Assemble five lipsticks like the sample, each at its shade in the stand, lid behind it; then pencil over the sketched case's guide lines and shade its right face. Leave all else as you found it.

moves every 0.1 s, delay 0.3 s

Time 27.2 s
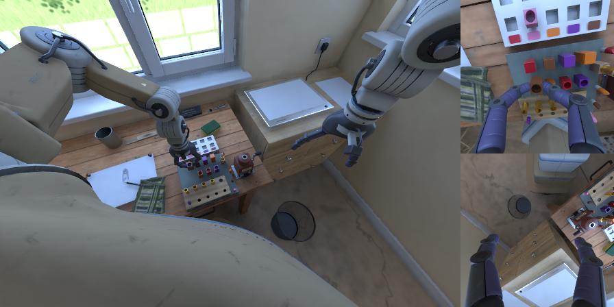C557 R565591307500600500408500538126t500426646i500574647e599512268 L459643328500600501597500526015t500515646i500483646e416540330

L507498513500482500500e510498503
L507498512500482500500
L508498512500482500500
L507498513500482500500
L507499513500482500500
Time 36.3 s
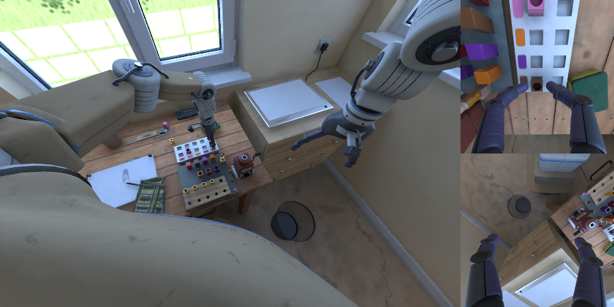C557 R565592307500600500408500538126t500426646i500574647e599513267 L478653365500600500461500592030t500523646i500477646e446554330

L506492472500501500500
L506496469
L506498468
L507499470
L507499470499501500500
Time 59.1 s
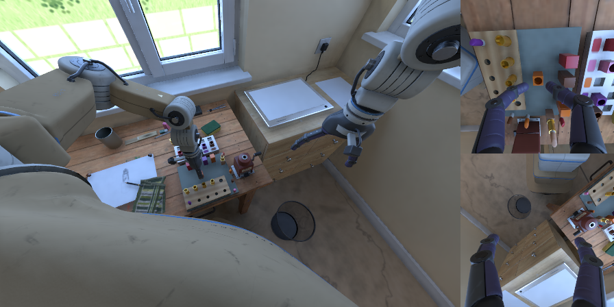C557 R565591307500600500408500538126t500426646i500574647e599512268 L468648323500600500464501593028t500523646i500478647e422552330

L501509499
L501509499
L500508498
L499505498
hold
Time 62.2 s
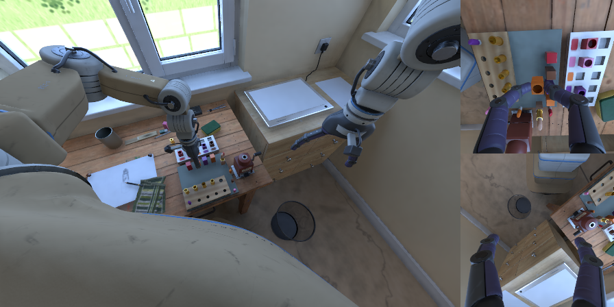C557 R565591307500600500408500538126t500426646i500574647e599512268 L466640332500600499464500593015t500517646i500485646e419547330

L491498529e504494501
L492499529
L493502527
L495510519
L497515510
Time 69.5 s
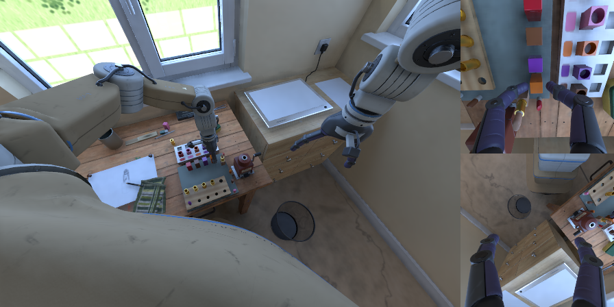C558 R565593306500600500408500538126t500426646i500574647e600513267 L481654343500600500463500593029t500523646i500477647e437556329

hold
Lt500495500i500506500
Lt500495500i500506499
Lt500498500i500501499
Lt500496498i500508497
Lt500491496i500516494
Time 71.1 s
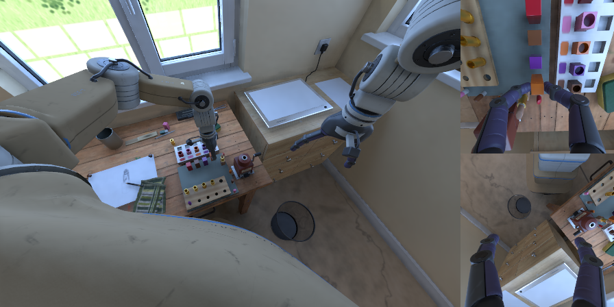C558 R565593306500600500408500538126t500426646i500574647e600513267 L481648343500600500463500593015t500516645i500484646e436553330

L483490514500501500500
L478496518
L477498519500501500500
L477498520
L477498521
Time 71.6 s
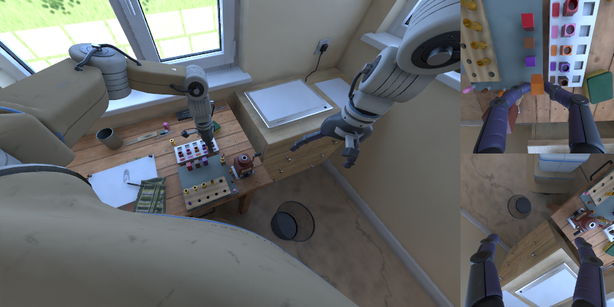C558 R565593306500600500408500538126t500426646i500574647e600513267 L477640347500600500464500593015t500516645i500484646e431547331

L478498521
L478499521500501501500
L478501520
L480503518
L486509511501500500500
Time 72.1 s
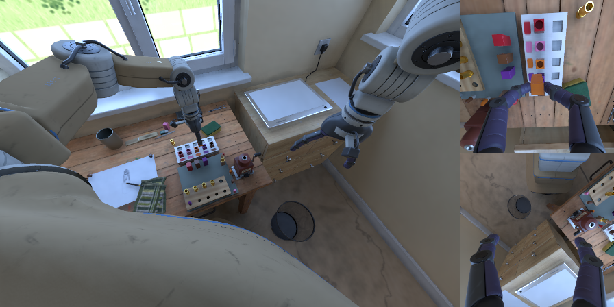C558 R565593306500600500408500538126t500426646i500574647e600513267 L465640358500600500465500594015t500516645i500484646e426545331

L493515505
L498518501
L500517499
L500510499
hold
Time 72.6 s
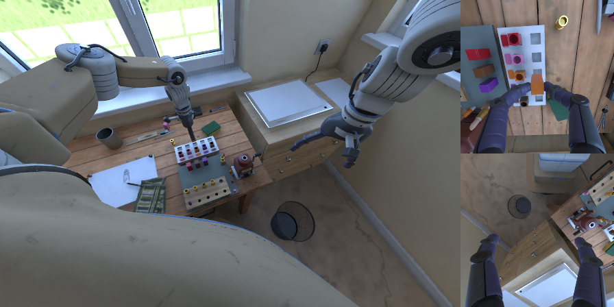C559 R566593306500600500408500538126t500426646i500574647e600513267 L456643367500600499465501594015t500516645i500484646e426548330

L500498498
hold
hold
L501499498
hold
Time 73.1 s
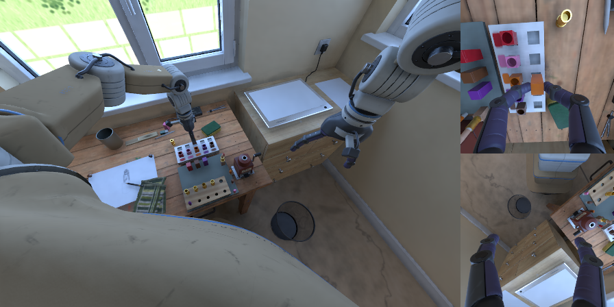C559 R565593306500600500408500538126t500426646i500574647e600513267 L456650367500600500466500594015t500516645i500484646e428551330

L501501498500501500500
L500502498
L500503498
L500503498
L500503497
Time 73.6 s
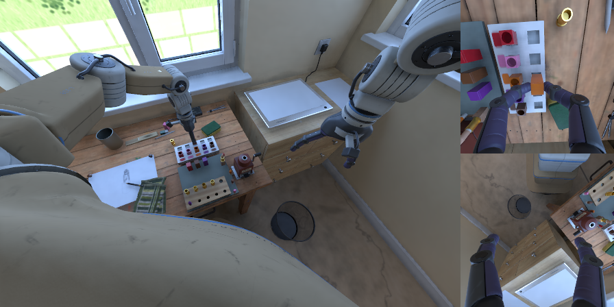C559 R566593306500600500408500538126t500426646i500574647e600513267 L456650367500600500466500594015t500516645i500484646e429551330

L501503497
L500498498
hold
hold
hold
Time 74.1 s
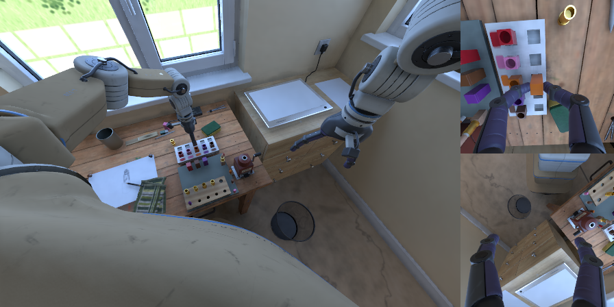C558 R565593306500600500408500538126t500426646i500574647e600513267 L456652367500600500466500594015t500515645i500484646e429553330

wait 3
L501497497500499500500
L501496496500498500500
hold
hold
L500500498
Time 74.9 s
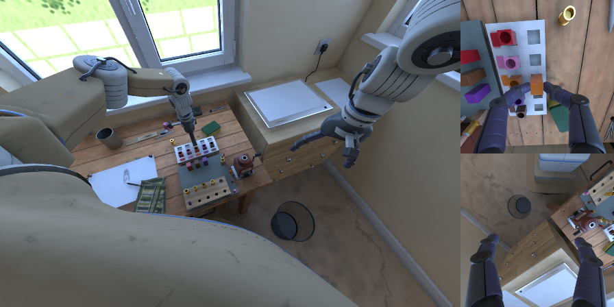C559 R565593306500600500408500538126t500426646i500574647e600513267 L456652367500600500466500594015t500516645i500484646e429552330

L500502498
L500503498
L500498498
hold
hold
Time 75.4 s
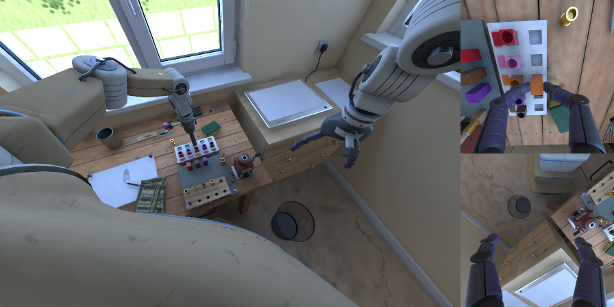C559 R566593306500600500408500538126t500426646i500574647e600513267 L456652367500600500465500594015t500516645i500484646e429553330

hold
hold
hold
hold
L500497498
L499497498500499500500
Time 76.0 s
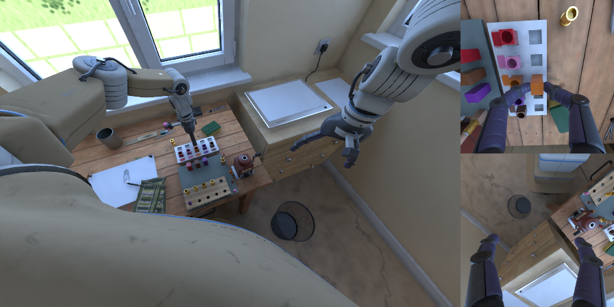C559 R566593306500600500408500538126t500426646i500574647e600513267 L456652367500600500465500594015t500516645i500484646e429553330

L499497498
hold
L501498498
L501500498
L501502498
L500503498
L500498498
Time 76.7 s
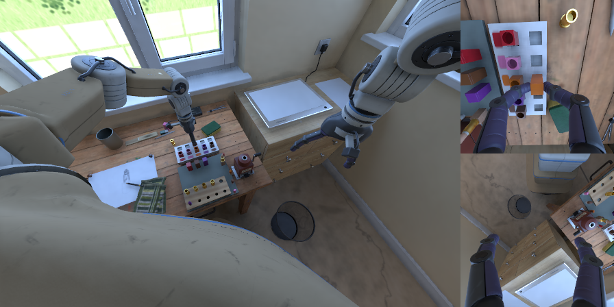C559 R566593306500600500408500538126t500426646i500574647e600513267 L456652367500600500464500593015t500516645i500484646e428552330

hold
hold
hold
hold
hold
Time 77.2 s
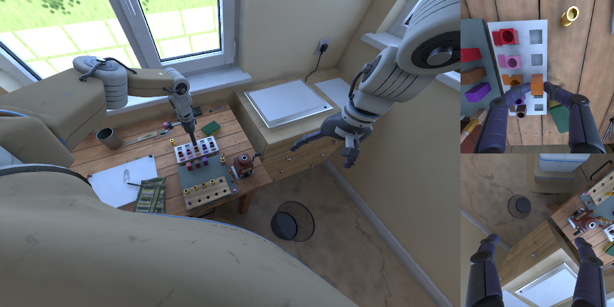C558 R565593306500600500408500538126t500426646i500574647e600513267 L456652367500600500464500593015t500516645i500484646e429553330

hold
L500497498
L500495498
L500495499
hold
L500499498
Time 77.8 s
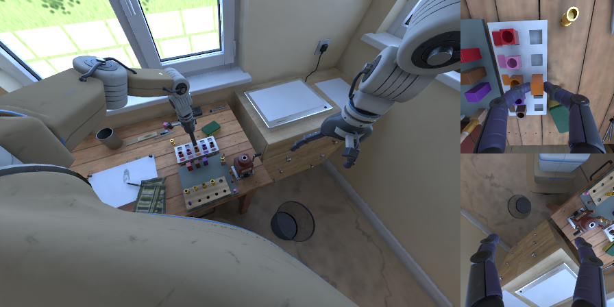C558 R565593306500600500408500538126t500426646i500574647e600513267 L456652367500600500464500593015t500516645i500484646e429553330

L500501498
L500503498
L501503498
L500498498
hold
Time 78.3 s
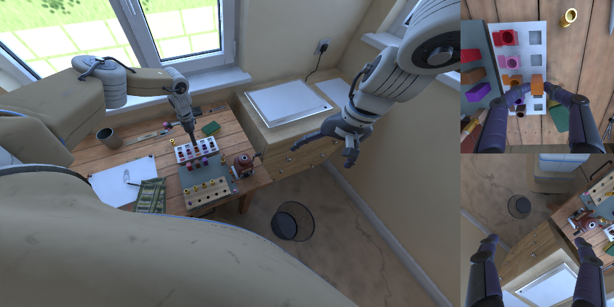C559 R565593306500600500408500538126t500426646i500574647e600513267 L456652367500600500464500593015t500516645i500484646e429553330

hold
hold
hold
hold
hold
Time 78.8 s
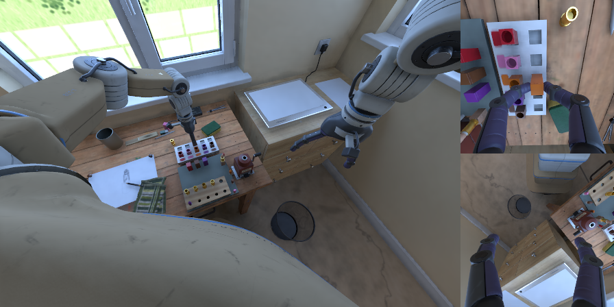C558 R565593306500600500408500538126t500426646i500574647e600513267 L456652367500600500464500593015t500516645i500484646e429553330

L500497498
L501495498
hold
hold
L501499498
L501501498
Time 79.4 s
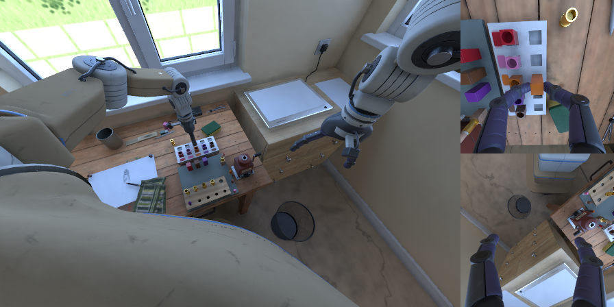C559 R565593306500600500408500538126t500426646i500574647e600513267 L456652367500600500464500593015t500516645i500484646e429552330

L500503498
L500503499
L501502499
L501503498
L500503498
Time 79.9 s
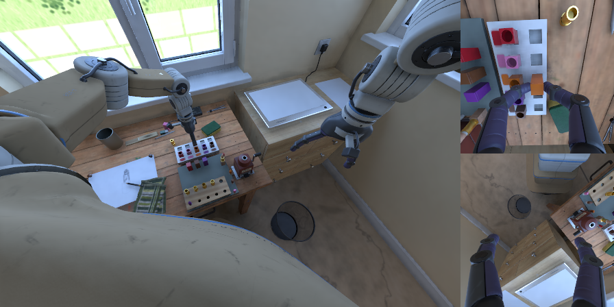C559 R566593306500600500408500538126t500426646i500574647e600513267 L456653367500600499464500593015t500516645i500484646e429553330

L499503498501500500500
hold
L500497498500500500500
hold
hold
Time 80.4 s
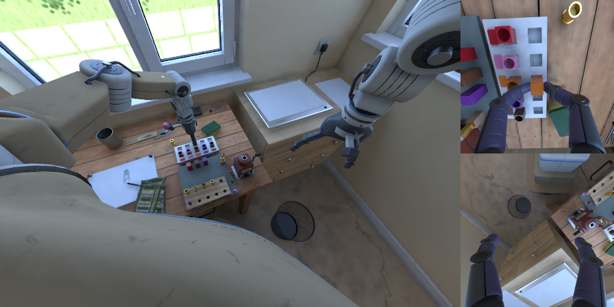C558 R565593306500600500408500538126t500426646i500574647e600513267 L456655367500600500464500593015t500516645i500484646e430555329

hold
hold
hold
Lt500493498i500512496
Lt500499500i500502500
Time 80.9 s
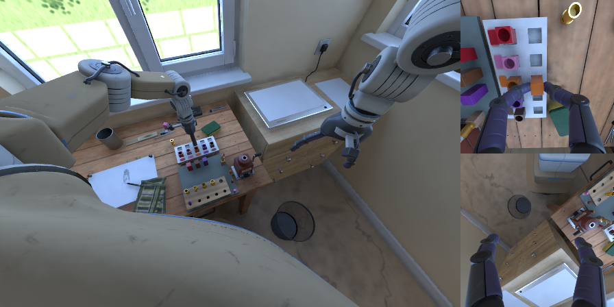C559 R565593306500600500408500538126t500426646i500574647e600513267 L456655367500600500464500593015t500516645i500484646e430554329

Lt500502500i500498500
Lt500504500i500496500
hold
hold
Lt500501500i500497500
Lt500502500
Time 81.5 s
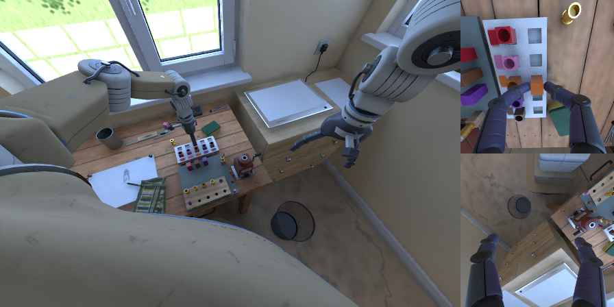C558 R565593306500600500408500538126t500426646i500574647e600513267 L456655367500600500464500593020t500519645i500482647e430554329

hold
hold
hold
Lt500501501
hold
L501498497
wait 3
L500489498
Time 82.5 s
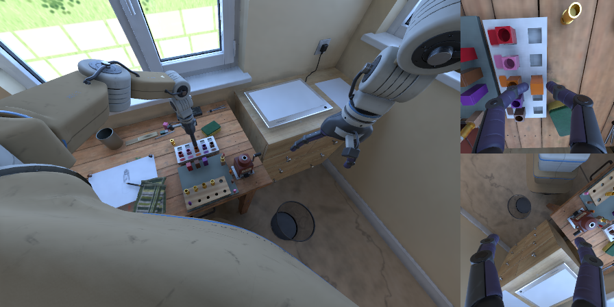C559 R565593306500600500408500538126t500426646i500574647e600513267 L456655367500600500464500593029t500523646i500478647e430554329

L501480496
L504477492
L507480487
L511486479
L514493472
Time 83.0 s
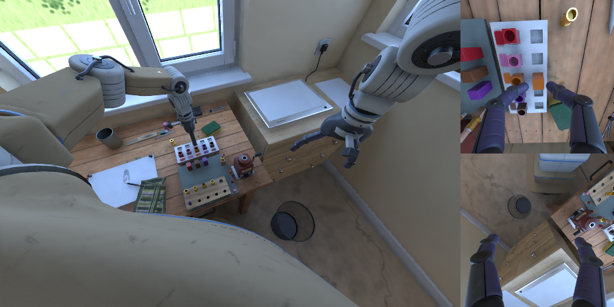C559 R565593306500600500408500538126t500426646i500574647e600513267 L457650366500600500464500593029t500523646i500478647e428552330

L516498469
L518499469
L518498470
L518498470
L517501471
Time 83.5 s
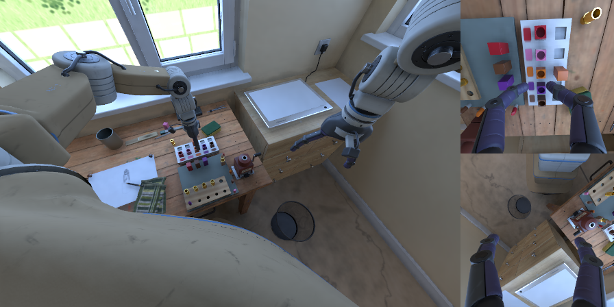C558 R566593306500600500408500538126t500426646i500574647e600513267 L463646354500600500464500593029t500523646i500478647e423550329

L515504474
L508502484
hold
L500499498
hold
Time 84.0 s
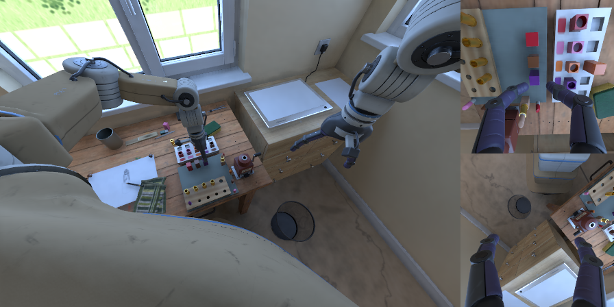C558 R566593306500600500408500538126t500426646i500574647e600513267 L472647340500600500464500593029t500523646i500478647e425553329

hold
hold
hold
L500499500
hold
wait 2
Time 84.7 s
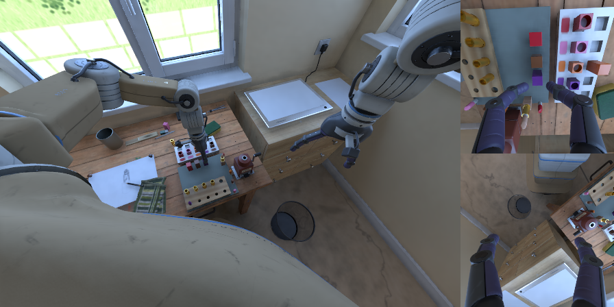C558 R565593306500600500408500538126t500426646i500574647e600513267 L472647339500600500464500593029t500523646i500478647e426553329

L500502498
L500506498
L500507498
L501507498
L500507498
L500507499
